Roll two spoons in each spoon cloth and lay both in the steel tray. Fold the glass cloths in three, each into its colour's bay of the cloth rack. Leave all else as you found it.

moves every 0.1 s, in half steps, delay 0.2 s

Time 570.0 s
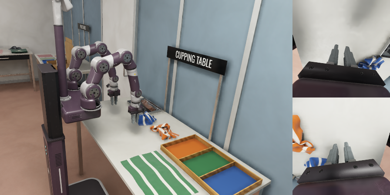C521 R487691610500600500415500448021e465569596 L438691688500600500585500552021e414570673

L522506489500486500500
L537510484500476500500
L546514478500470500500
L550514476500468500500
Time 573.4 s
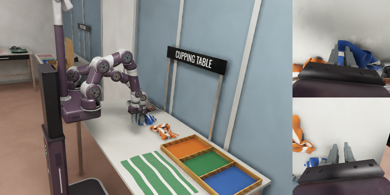C521 R487691610500600500415500448021e465569596 L499720664500600500485500599021e446617657

L494514501
L497512501
L497508501
L497504501
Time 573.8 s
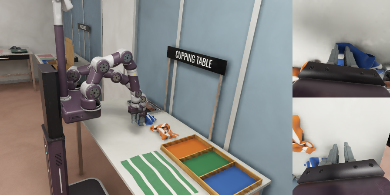C521 R487691610500600500415500448021e465569596 L498723664500600500485500599021e446620657

hold
hold
L497504501500500500493
hold
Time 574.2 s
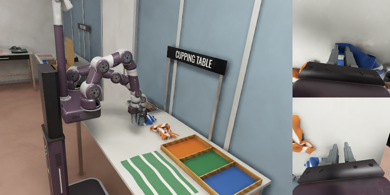C521 R487691610500600500415500448021e465569596 L498723664500600500485500599021e446620657

hold
hold
L497504501500500500495
hold
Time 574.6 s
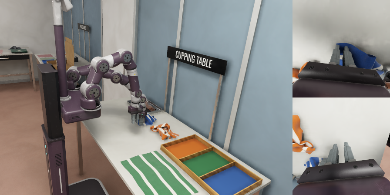C521 R487691610500600500415500448021e465569596 L498723664500600500485500599015e446620657

L496504499
L496504499500500500497
hold
L496504499500500500495
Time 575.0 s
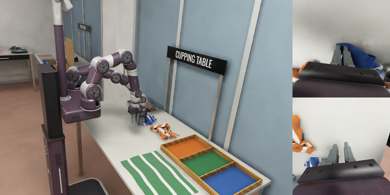C521 R487691610500600500415500448021e465569596 L498723664500600500485500599005e446620657

hold
hold
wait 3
L496498499500500500514
L496494499500500500530
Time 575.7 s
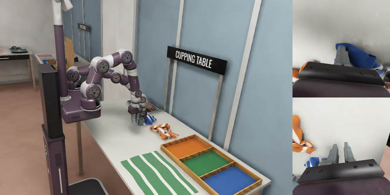C521 R487691610500600500415500448021e465569596 L498723664500600500485500599000e446620657

L499492502
L499492504500500500503
L499498504
L499504502
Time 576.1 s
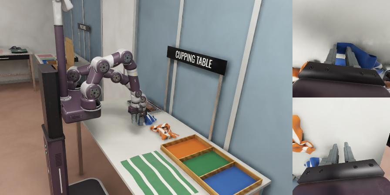C521 R487691610500600500415500448021e465569596 L498722664500600500485500599031e446619657

L498506499
L498506499
hold
L497506501
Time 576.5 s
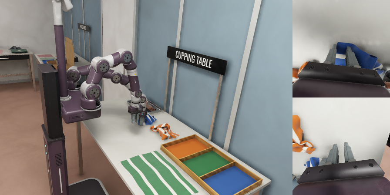C521 R487691610500600500415500448021e465569596 L498723665500600500485500599031e446620657

hold
L496506499500500500495
hold
hold
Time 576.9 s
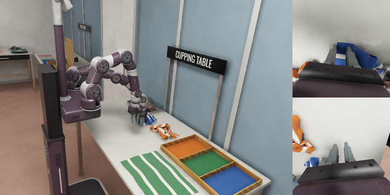C521 R487691610500600500415500448021e465569596 L498723665500600500485500599026e446620657

hold
L496506499500500500496
hold
L496506499499500502496
hold
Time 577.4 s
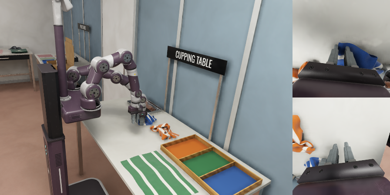C521 R487691610500600500415500448021e465569596 L499723664500600500485500599022e446620657

L494506501500500500496
hold
L496506499500500500496
hold
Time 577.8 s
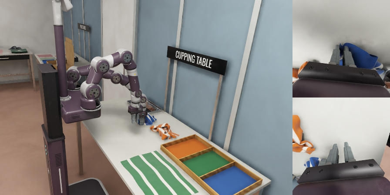C521 R487691610500600500415500448021e465569596 L499723665500600500485500599015e446621657

L496506499500500500497
hold
L494506498500500500497
hold
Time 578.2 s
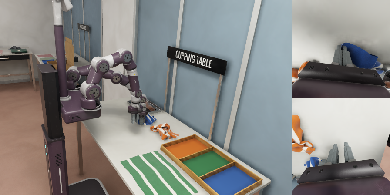C521 R487691610500600500415500448021e465569596 L499723665500600500485500599006e446621657

hold
hold
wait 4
L494494498
L493480495500502500500
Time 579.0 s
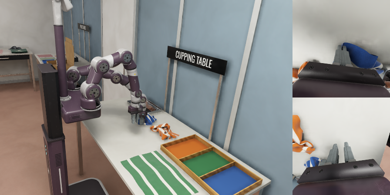C521 R487691610500600500415500448021e465569596 L499723665500600500485500599003e446620657

L495460497501506498500
L493446495501508498500
L492430497500510500500
L491416499500512500500
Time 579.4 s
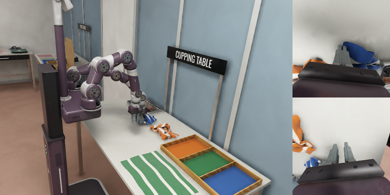C521 R487691610500600500415500448021e465569596 L498716664501600501488499599003e445612656

L489412502501512498500
L488414504503512499500
L487424505506514499500
L488432507509520497500
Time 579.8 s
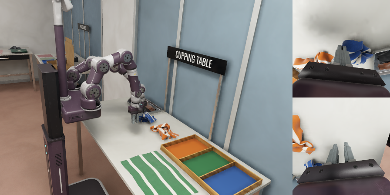C521 R487691610500600500415500448021e465569596 L496697664503600502497498600003e442595656

L490434508513526495500
L489434509515528493500
L485428511516528494500
L484422513517528492500
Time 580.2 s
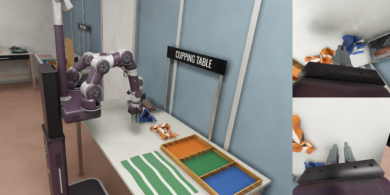C521 R487691610500600500415500448021e465569596 L494683666509599510515489598003e435581654

L484420513517528492500
L485422511516528494500
L487422513516528494500
L488422511516528494500
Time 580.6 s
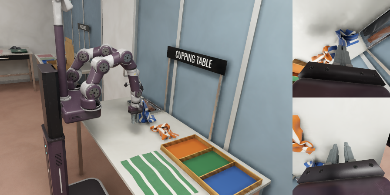C521 R487691610500600500415500448021e465569596 L491666668518597519534476591003e426568652

L488422511517528492500
L490420510517528492500
L488420511515528493500
L483422510515528493500
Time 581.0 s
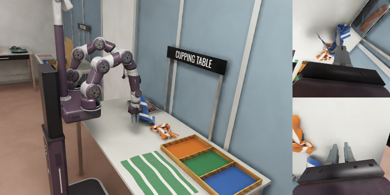C521 R487691610500600500415500448021e465569596 L489649671528592526551463578003e414557651

L483422510517528492500
L486422510517528492500
L489428509513524495500
L490438508511520495500
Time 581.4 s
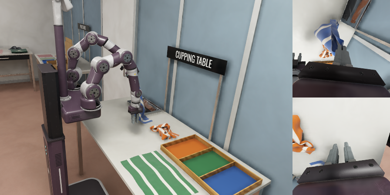C521 R487691610500600500415500448021e465569596 L486631673540587529564451560003e401549650

L491448506511518495500
L491458506509514497500
L493468503507510497500
L494478501504508498500
